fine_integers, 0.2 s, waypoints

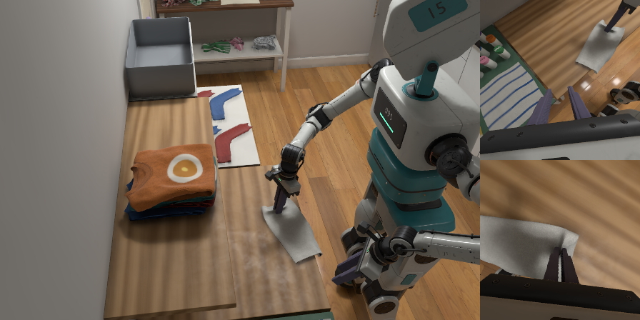R 442 -82 781, 14 4 -99, 31 -95 0, 7. L 350 309 912, 41 -29 -86, -58 -82 0, 40. Base. Camera 751 1005 2006, -11 -74 -66, -99 15 0
44211,-8209,78051,-30749,-4850,-2257,666,35020,30937,91212,27554,-8720,7411,3993,0,0,0

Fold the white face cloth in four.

44216,-8211,78012,-30762,-4905,-2285,1664,35049,30873,91227,27553,-8719,7409,3993,38,5,1
